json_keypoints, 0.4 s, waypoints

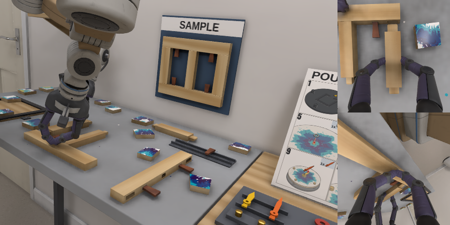R 322 21 851, -15 40 -90, -89 34 31, 0, tips 0 -1 143, 0 8 146. L 392 164 838, -38 -14 -91, -37 93 1, 29, tips 0 22 145, 0 -23 146. Base. Camera 187 -614 1125, 57 77 -28, 82 -57 10
{"right": {"points": [340.5, -27.8, 959.3, 330.9, 17.3, 848.0, 313.1, 24.1, 854.1], "thumb": [0.0, -1.1, 142.5], "index": [0.0, 7.6, 146.0]}, "left": {"points": [437.7, 181.3, 947.5, 382.9, 186.9, 838.1, 401.1, 141.5, 837.6], "thumb": [0.0, 22.1, 145.2], "index": [0.0, -23.4, 145.9]}, "base": [0.0, 0.0, 0.000]}

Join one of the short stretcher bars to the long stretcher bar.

{"right": {"points": [338.6, -27.7, 949.6, 329.2, 16.2, 837.9, 311.4, 23.1, 843.9], "thumb": [0.0, 23.2, 125.8], "index": [0.0, -34.9, 114.1]}, "left": {"points": [433.8, 180.0, 947.0, 381.8, 178.6, 837.5, 394.5, 147.1, 837.2], "thumb": [0.0, -8.0, 131.1], "index": [0.0, 20.5, 121.0]}}
